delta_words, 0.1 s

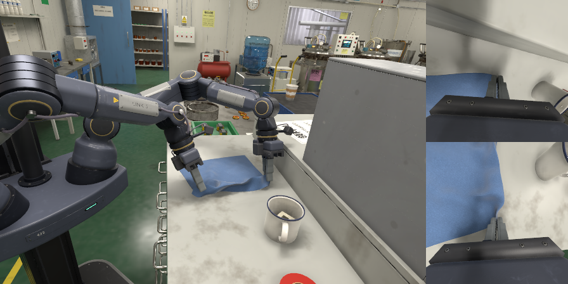R -9 424 577, 43 88 -19, 30 -34 -89, 3. L 206 428 651, 11 94 -33, 30 -35 -89, 3. Camera 456, 3 43 90, 100 -6 0

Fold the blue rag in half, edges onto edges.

R left 2 down 9 away 4 tipaway 5 tipleft 2 open 2 L left 3 down 9 away 4 tipaway 5 tipleft 2 open 1
